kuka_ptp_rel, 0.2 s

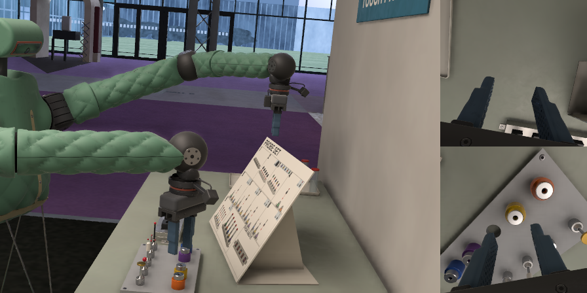R joints 101 52 -97 90 -83 91 -128, 853 -367 925, 0 1 -100, -24 -97 0, 40. L joints 121 43 -111 82 111 -93 53, 873 328 1093, 0 0 -100, 30 -95 0, 46. Torso joints 513. Base. Camera 1300 -1466 1375, -32 93 -19, 94 34 8

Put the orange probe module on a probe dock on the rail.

R: PTP_REL {A1 -0.08, A2 0.58, A3 -0.90, A4 -2.89, A5 -0.13, A6 -0.58, A7 -3.55}
L: PTP_REL {A1 -0.02, A2 0.03, A3 -0.01, A4 0.06, A5 -0.02, A6 0.05, A7 0.02}
